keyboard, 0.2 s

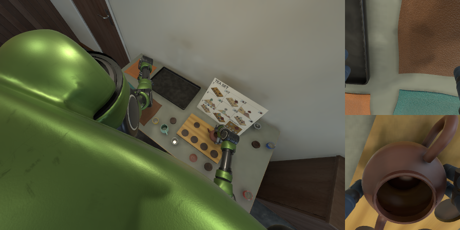R 338 904 237, 1 100 0, -6 0 -100, 90, tips 0 -53 146, 12 55 147, -12 54 147. L -224 826 624, 0 100 0, -61 0 -80, 126, tips 0 75 145, 12 -74 147, -12 -74 147. Base. Head 37 65. Camera 967, 0 91 42, 100 0 0

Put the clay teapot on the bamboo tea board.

R> f1 x15
